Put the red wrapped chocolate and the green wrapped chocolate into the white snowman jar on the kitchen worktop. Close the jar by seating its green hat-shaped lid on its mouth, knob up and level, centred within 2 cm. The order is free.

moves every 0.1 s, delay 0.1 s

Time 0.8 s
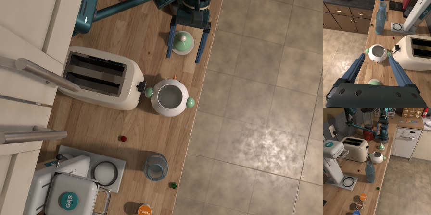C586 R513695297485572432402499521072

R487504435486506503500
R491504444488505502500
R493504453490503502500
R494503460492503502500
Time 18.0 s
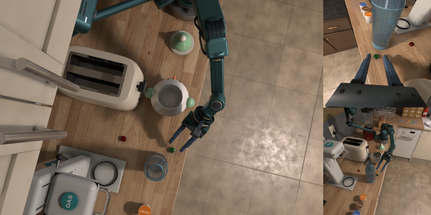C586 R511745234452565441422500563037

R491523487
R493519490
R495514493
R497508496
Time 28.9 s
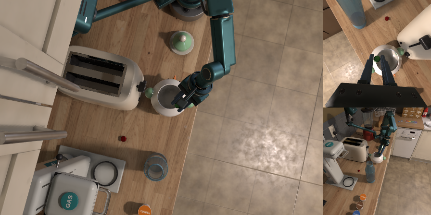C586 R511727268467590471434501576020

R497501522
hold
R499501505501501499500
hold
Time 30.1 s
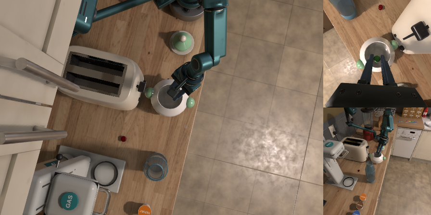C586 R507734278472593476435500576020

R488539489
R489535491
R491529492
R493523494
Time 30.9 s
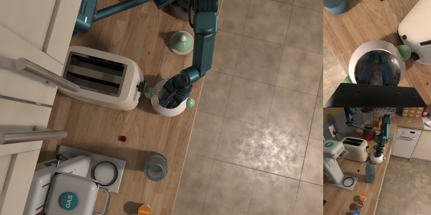C586 R501752273472593476435500576020

hold
hold
R500500500500500500510
hold
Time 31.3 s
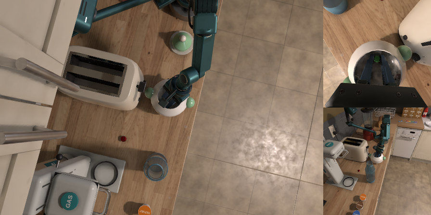C586 R501753273472593475435500576020

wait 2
R500499500
R502494502
R504486504
R509471508
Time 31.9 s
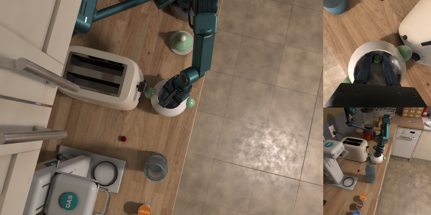C586 R501752273472593475435500576030

R513457511
R516447514
R516445514
R509453507499500502500
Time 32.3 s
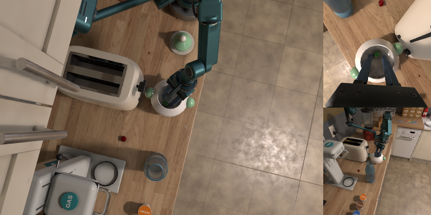C586 R505741276472593475435500576030

R498466498497501504500
R481485484495502507500
R468501472492503510500
R457513463491503512500
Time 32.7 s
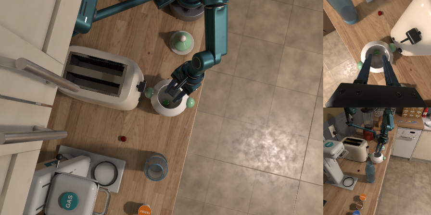C586 R505728276468591473435500576030

R452518459489503513500
R450521457489504513500
R449522456489504514500
R449522455489504514500
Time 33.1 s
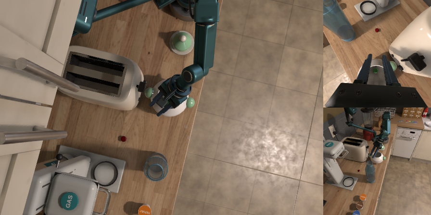C586 R491733264455583466439500579030

R450521456489503514500
R456519461490502512500
R464515468492502510500
R475510477494501507500
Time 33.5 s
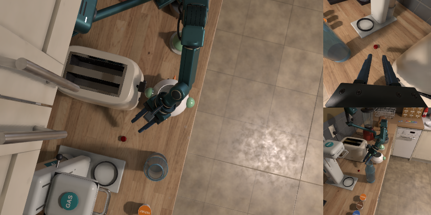C586 R475740250442571459442500582030

R484506485496501505500
hold
hold
hold
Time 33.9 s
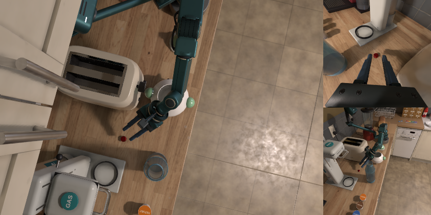C586 R468743245437565457443500582030

hold
hold
R498505498500498500507
R495510495500495500500
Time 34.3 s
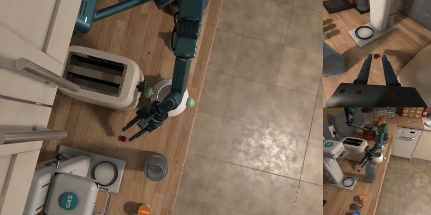C586 R468743244437564456443500582030

R490519491501492499500
R486525488501491499500
R486527488501493499500
R488524490500495499500
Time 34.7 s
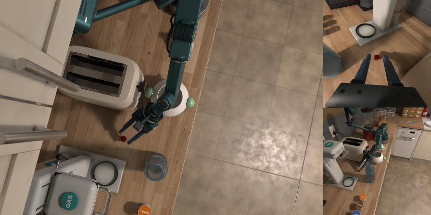C586 R465749241441565452437500578037

R492516492
R495510495
hold
hold
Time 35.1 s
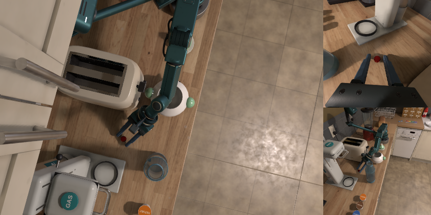C586 R462754239443566450435500576037

hold
hold
R500500500500500500497
hold
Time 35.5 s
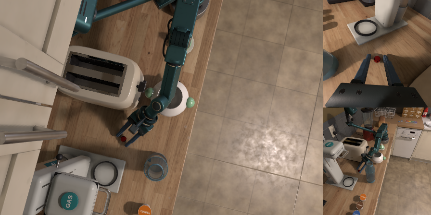C586 R462754239443566450435500576037

R500500500500500500497
hold
R500500500500500500497
hold
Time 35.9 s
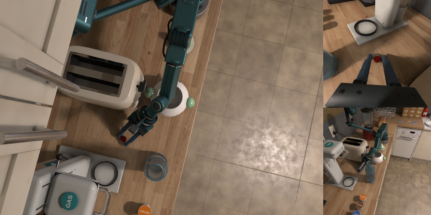C586 R462754239443566450435500576028

R500500500500500500497
hold
R500500500500500500497
hold
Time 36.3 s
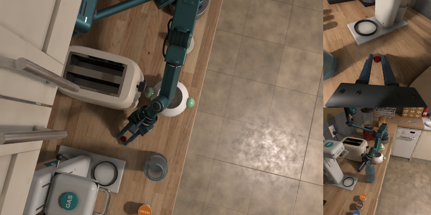C586 R462754239443566450435500576022

R500500500500500500497
hold
R500499500
R500496501501500500497
R502490502502500498500
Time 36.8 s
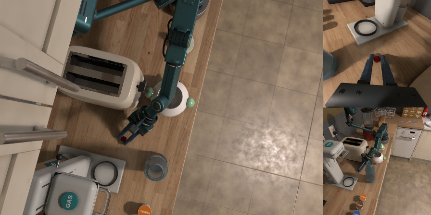C586 R462754239443566450435500576021

R505481504504499496500
R511473506506498493500
R523466510509498490500
R536464515511497488500
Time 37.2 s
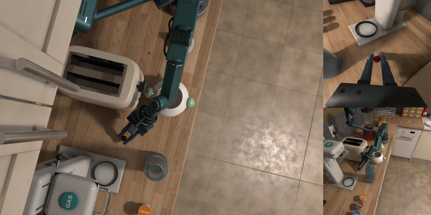C586 R463749240446569453434500575021

R549467520513496486500
R557473525514495485500
R559477531515495484500
R558480537516496484500
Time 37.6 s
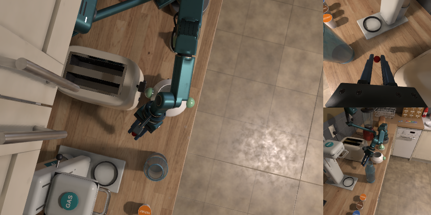C586 R474739244456580459432500573021

R554481543516496484500
R550483548516496485500
R545484553516496485500
R540486555516497486500
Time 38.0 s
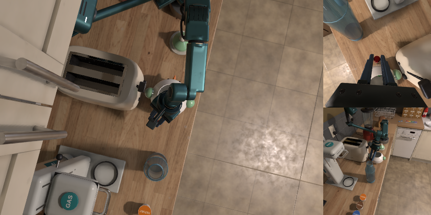C586 R494732258474593473428500569021

R533489552515497487500
R525492546512498489500
R517495533509498493500
R510497522506499496500
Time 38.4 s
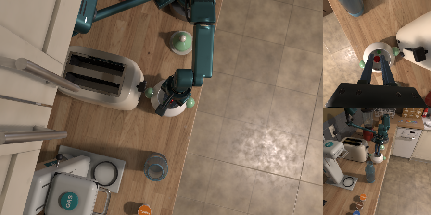C586 R506728274489599487425501567021

hold
R502499506502500499500
hold
R500500501
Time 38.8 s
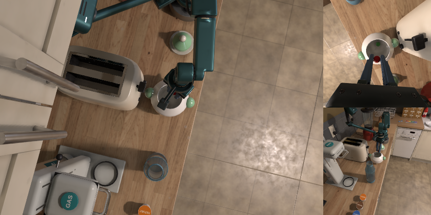C586 R508727279493599492425500566021

hold
hold
R499506500
R499513499
R498524498
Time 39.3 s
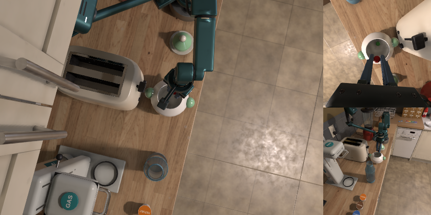C586 R508727279493599492425500566021

R497533497
R497540497
R497543497
R497540497
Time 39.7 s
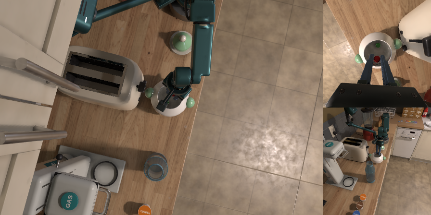C586 R507736278493599492425500566021

R497536497
R498529498
R498524498
R499517499
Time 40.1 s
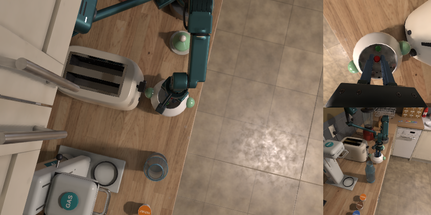C586 R507748278493599492425500566021

R499512499
hold
hold
hold
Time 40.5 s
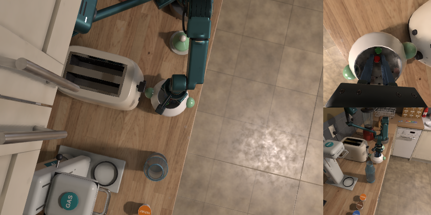C586 R506753277493599492425500566021

hold
R500500500500500500510
hold
hold
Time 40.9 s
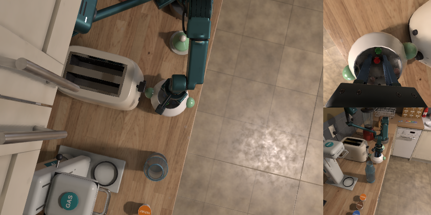C586 R506753277493599492425500566031

hold
R500497500
R501490501
R502477502
R503461503
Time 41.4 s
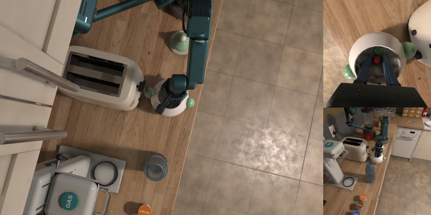C586 R506752277493599492425500566031

R504448505
R505440506500501500500
R506444512499504501500
R507456519497509503500
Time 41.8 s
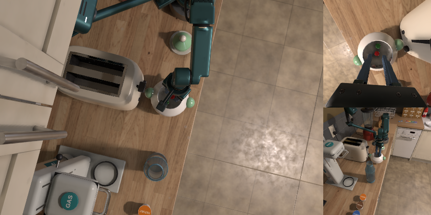C586 R508736279493599492425500566031

R508473526496514504500
R509488532495517506500
R509497534495519507500
R509502536495520507500
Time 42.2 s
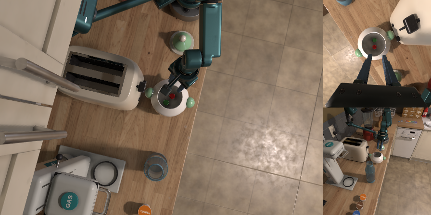C586 R510727286488599489434500575031

R509504537495521508500
R510504537495521508500
R510505537496521508500
R510505537497522508500
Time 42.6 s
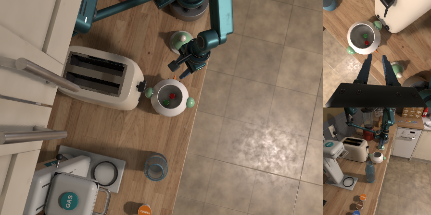C586 R513727297476596487452500588031

R509505537497522509500
R509504537497522509500
R509504537498522509500
R509504537499522509500
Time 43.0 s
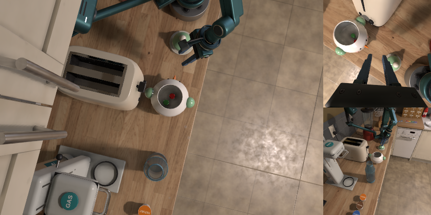C586 R516729311462592491477500597031

R509505538500522509500
R509505538500521509500
R508504535500520509500
R507503531500518508500
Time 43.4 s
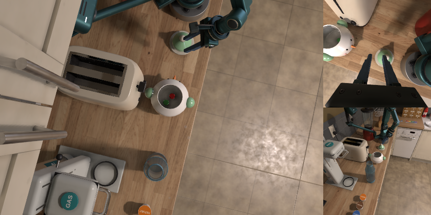C586 R519730322452588500500500600031

R506502524501514506500
R504502516501510504500
R503501509
hold
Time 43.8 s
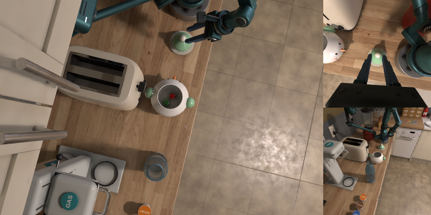C586 R521731329446584507514501599031

hold
hold
hold
R498505500500500500520
R496510500
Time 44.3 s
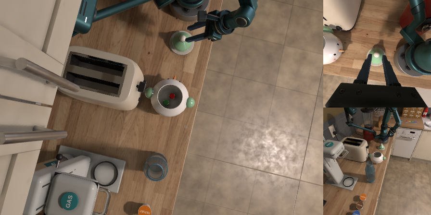C586 R521731331446584509516500599031

R492518501
R490524501
R489525501
R491523501
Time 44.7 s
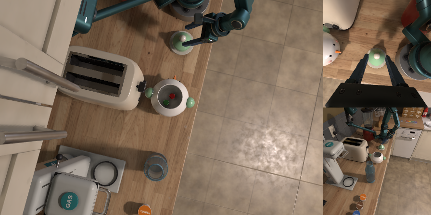C586 R519737331446584509517500599051

R493517501
R496511501
R498506500
R499503500
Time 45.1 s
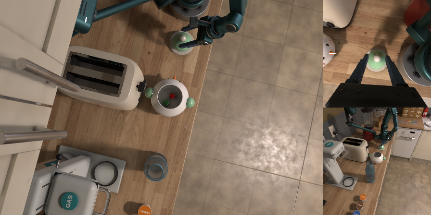C586 R517742331446584509516500599051

hold
hold
hold
R500500500500500500460
R500500500500500500460
